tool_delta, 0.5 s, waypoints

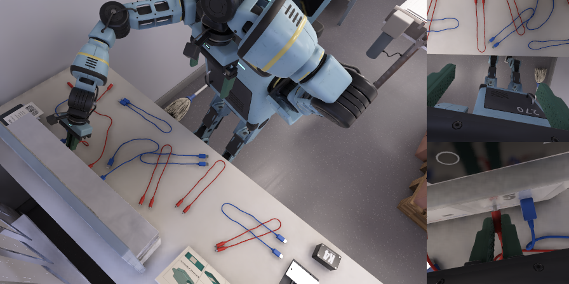R -393 947 485, -31 87 -40, -79 0 62, 11. L 64 488 465, 0 100 0, -63 0 77, 110. Base. Camera 1008, 13 86 50, 99 -15 0

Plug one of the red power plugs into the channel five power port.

R512500507500500500489 L500500500 B500500500
